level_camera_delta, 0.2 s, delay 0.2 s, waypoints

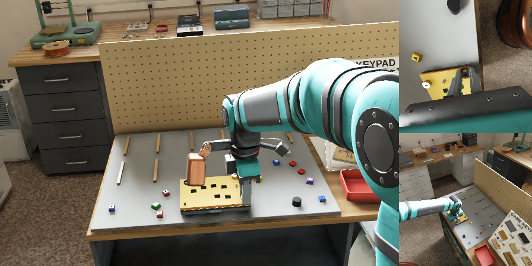R 71 625 800, 0 100 -1, 10 -1 -99, 17. Base. Camera 1412, -3 49 87, 100 6 0

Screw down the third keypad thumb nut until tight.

R499499501500569501496 B500500500
